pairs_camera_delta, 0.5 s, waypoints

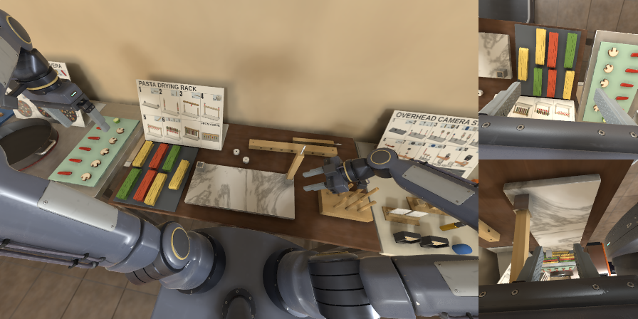R 244 78 628, -70 31 65, -16 82 -55, 44. L -438 -100 498, 0 56 83, -99 -13 9, 110. Base. Camera 731, 0 -56 -83

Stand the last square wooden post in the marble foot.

R: position x=-1 y=+0 z=+0 rotation rx=-0.1 ry=+0.0 rz=-0.1 | L: position x=-2 y=+0 z=+1 rotation rx=+0.0 ry=+0.2 rz=-0.1 | base forward=+0 left=-27 turn_left=+0.1
